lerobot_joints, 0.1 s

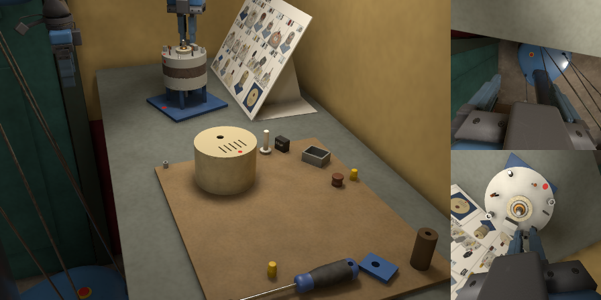R joints -50 52 36 0 -88 166, 485 261 1028, -1 0 -100, -89 45 1, 16. L joints -3 -47 140 0 -94 3, 161 211 977, 0 0 -100, 0 -100 0, 94. Torso joints 830. Base. Camera 246 -959 1406, 23 83 -51, 96 -28 -1
{"right_j1.pos": -49.5, "right_j2.pos": 52.2, "right_j3.pos": 35.5, "right_j4.pos": 0.4, "right_j5.pos": -87.8, "right_j6.pos": 166.3, "right_grip.pos": 17, "left_j1.pos": -3.1, "left_j2.pos": -46.6, "left_j3.pos": 140.1, "left_j4.pos": 0.0, "left_j5.pos": -93.5, "left_j6.pos": 3.1, "left_grip.pos": 100, "t1.pos": 829.5, "forward.pos": 0.0, "left.pos": 0.0, "turn_left.pos": 0.0}

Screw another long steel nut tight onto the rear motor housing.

{"right_j1.pos": -49.4, "right_j2.pos": 52.7, "right_j3.pos": 34.5, "right_j4.pos": 0.4, "right_j5.pos": -87.4, "right_j6.pos": 151.9, "right_grip.pos": 26, "left_j1.pos": -3.0, "left_j2.pos": -46.6, "left_j3.pos": 140.1, "left_j4.pos": 0.0, "left_j5.pos": -93.5, "left_j6.pos": 3.0, "left_grip.pos": 100, "t1.pos": 829.5, "forward.pos": -0.1, "left.pos": 0.1, "turn_left.pos": 0.0}
